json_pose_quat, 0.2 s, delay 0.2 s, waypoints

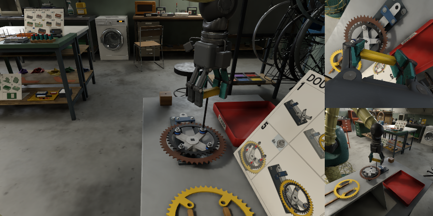R 590 -540 1059, 0 -1 -100, 90 -43 0, 79. Base. Camera 75 -714 1312, 74 47 -48, 53 -85 0
{"arm": {"position": [0.590, -0.540, 1.059], "rotation": [0.003, 0.845, 0.534, -0.003], "gripper": 0.079}, "base": [0.000, 0.000, 0.000]}

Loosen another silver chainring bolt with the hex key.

{"arm": {"position": [0.591, -0.539, 1.059], "rotation": [-0.001, 0.529, 0.849, 0.002], "gripper": 0.069}}
